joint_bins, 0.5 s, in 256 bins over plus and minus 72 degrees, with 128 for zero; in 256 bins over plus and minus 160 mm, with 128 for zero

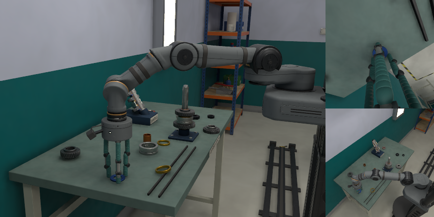R joints -42 9 80 46 -17 64 103, 598 373 15, 0 0 -100, -100 -3 0, 49. Torso joints 803. Base. Camera 116 1285 516, 32 -91 -25, -94 -34 2

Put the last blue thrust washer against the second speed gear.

126 132 117 142 129 125 127 79 128 128 128 128
